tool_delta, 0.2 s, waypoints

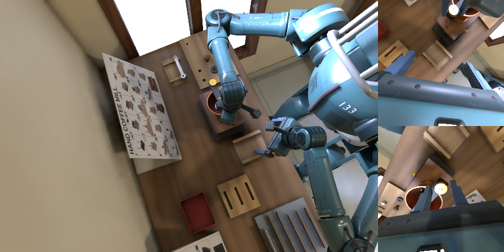R 53 1044 366, 0 100 0, -25 0 -97, 41. L 168 1003 279, -41 87 27, 55 0 84, 110. Base. Camera 1241, -8 95 31, 100 9 0

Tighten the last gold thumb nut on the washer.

R500500500500500470500 B500500500
